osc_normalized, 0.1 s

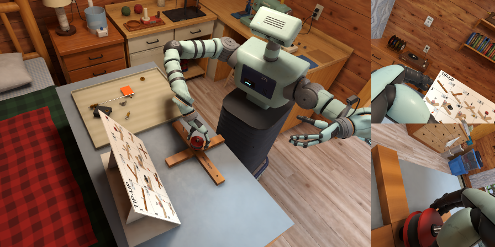R 547 0 68, 25 11 -96, -26 96 4, 72, tips 13 -4 105, 21 81 106, 5 81 106. L 491 312 381, 27 -93 -24, -96 -28 1, 81, tips 13 10 103, 18 -89 104, 3 -89 105. Base. Camera 1104 385 913, -52 -43 -74, -69 72 7

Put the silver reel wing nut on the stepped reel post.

[0.000, 0.000, 0.000, 0.000, 0.000, 0.000, -0.85, 0.000, 0.000, 0.000, 0.000, 0.000, 0.000, 0.000, 0.000, 0.000, 0.000, 0.000, 0.000, 0.000, 0.000, 0.000, -1.00, 0.000, 0.000, 0.000, 0.000, 0.000, 0.000, 0.000, 0.000, 0.000, 0.000, 0.000, 0.000]
